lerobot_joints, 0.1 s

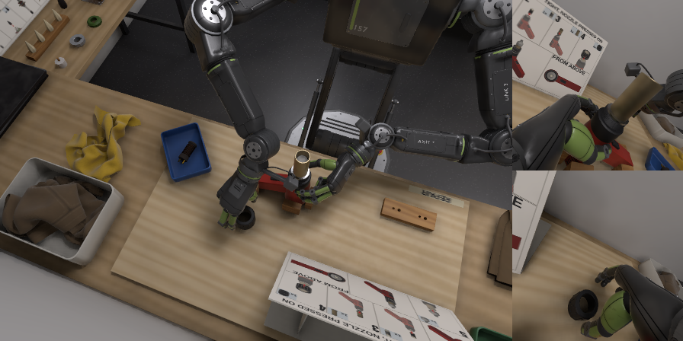R joints 101 28 -125 85 -119 57 -87, 611 -187 83, 0 0 -100, 94 -35 0, 76, tips 15 1 124, 24 92 126, 6 92 125, -10 40 66, -21 39 60. L joints 50 31 -81 113 -13 -47 151, 491 -68 127, 28 -90 -34, -96 -30 0, 53, tips 15 -14 125, 23 -80 126, 6 -83 125, -10 -43 56, -22 -42 51. Torso joints 407. Camera 857 -14 962, -38 -19 -91, -36 93 -4
{"right_j1.pos": 101.4, "right_j2.pos": 28.3, "right_j3.pos": -124.6, "right_j4.pos": 85.4, "right_j5.pos": -119.0, "right_j6.pos": 56.9, "right_j7.pos": -86.8, "right_grip.pos": 79, "right_thumb_x.pos": 14.8, "right_thumb_y.pos": 1.2, "right_thumb_z.pos": 124.5, "right_index_x.pos": 24.0, "right_index_y.pos": 92.3, "right_index_z.pos": 125.7, "right_middle_x.pos": 6.5, "right_middle_y.pos": 92.2, "right_middle_z.pos": 125.0, "right_ring_x.pos": -9.9, "right_ring_y.pos": 40.3, "right_ring_z.pos": 65.8, "right_little_x.pos": -21.2, "right_little_y.pos": 39.4, "right_little_z.pos": 59.7, "left_j1.pos": 50.4, "left_j2.pos": 31.0, "left_j3.pos": -81.2, "left_j4.pos": 112.6, "left_j5.pos": -12.7, "left_j6.pos": -47.1, "left_j7.pos": 150.7, "left_grip.pos": 55, "left_thumb_x.pos": 15.3, "left_thumb_y.pos": -13.8, "left_thumb_z.pos": 124.5, "left_index_x.pos": 23.4, "left_index_y.pos": -80.5, "left_index_z.pos": 125.7, "left_middle_x.pos": 6.1, "left_middle_y.pos": -82.5, "left_middle_z.pos": 125.0, "left_ring_x.pos": -9.8, "left_ring_y.pos": -43.1, "left_ring_z.pos": 55.7, "left_little_x.pos": -21.9, "left_little_y.pos": -41.5, "left_little_z.pos": 50.8, "t1.pos": 406.8}

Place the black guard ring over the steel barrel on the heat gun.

{"right_j1.pos": 101.1, "right_j2.pos": 28.3, "right_j3.pos": -124.6, "right_j4.pos": 85.4, "right_j5.pos": -119.4, "right_j6.pos": 56.9, "right_j7.pos": -86.3, "right_grip.pos": 79, "right_thumb_x.pos": 14.8, "right_thumb_y.pos": 1.2, "right_thumb_z.pos": 124.5, "right_index_x.pos": 24.0, "right_index_y.pos": 91.8, "right_index_z.pos": 125.7, "right_middle_x.pos": 6.5, "right_middle_y.pos": 92.4, "right_middle_z.pos": 125.0, "right_ring_x.pos": -10.0, "right_ring_y.pos": 40.7, "right_ring_z.pos": 65.6, "right_little_x.pos": -21.8, "right_little_y.pos": 39.5, "right_little_z.pos": 59.3, "left_j1.pos": 50.3, "left_j2.pos": 30.8, "left_j3.pos": -81.2, "left_j4.pos": 112.6, "left_j5.pos": -13.0, "left_j6.pos": -47.1, "left_j7.pos": 150.8, "left_grip.pos": 40, "left_thumb_x.pos": 16.2, "left_thumb_y.pos": -33.4, "left_thumb_z.pos": 121.4, "left_index_x.pos": 22.5, "left_index_y.pos": -69.1, "left_index_z.pos": 124.4, "left_middle_x.pos": 6.2, "left_middle_y.pos": -72.1, "left_middle_z.pos": 123.7, "left_ring_x.pos": -9.9, "left_ring_y.pos": -43.3, "left_ring_z.pos": 55.5, "left_little_x.pos": -21.4, "left_little_y.pos": -41.1, "left_little_z.pos": 51.6, "t1.pos": 406.8}
